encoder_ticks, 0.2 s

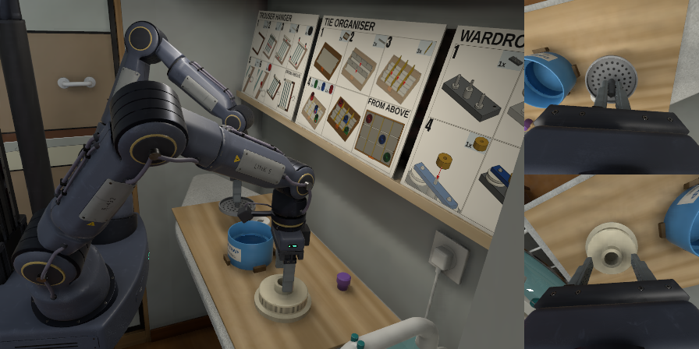R joints 5 35 19 94 -35 62 31, 490 -168 943, 0 0 -100, 0 100 0, 70. L joints -16 22 -3 108 -22 56 27, 416 160 966, 0 0 -100, 0 100 0, 12. Torso joints 505. Camera 327 -848 1466, 14 91 -39, 99 -14 4
2100,2442,2268,3118,1651,2758,2402,70,1862,2298,2008,3281,1795,2691,2351,12,505

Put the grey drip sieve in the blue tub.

2100,2442,2268,3118,1651,2757,2402,70,1799,2333,2031,3236,1807,2726,2420,0,505
